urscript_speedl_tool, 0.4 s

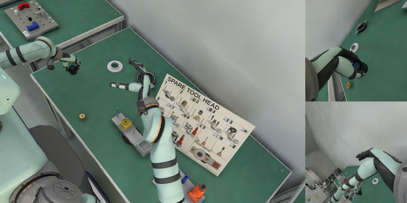R -34 562 468, -86 2 51, 50 -9 86, 81, tips 13 -10 103, 18 89 104, 3 90 105. L -308 967 809, 0 100 0, -87 0 -49, 28, tips 13 -18 105, 20 -59 105, 6 -59 106. Base. Camera 1080, 8 83 55, 100 -10 0

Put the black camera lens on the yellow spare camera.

speedl(in_tool([0.000, 0.000, 0.000, 0.00, 0.00, 0.00]), a=5) # right
rq_move(0) # right
set_thumb([0.000, 0.000, 0.000]) # right
set_index([0.000, 0.000, 0.000]) # right
set_middle([0.000, 0.000, 0.000]) # right
speedl(in_tool([0.143, -0.045, -0.171, 0.00, 0.00, 0.00]), a=5) # left
rq_move(215) # left
set_thumb([0.000, 0.000, 0.000]) # left
set_index([0.000, 0.000, 0.000]) # left
set_middle([0.000, 0.000, 0.000]) # left
set_base([0.000, 0.000, 0.000])
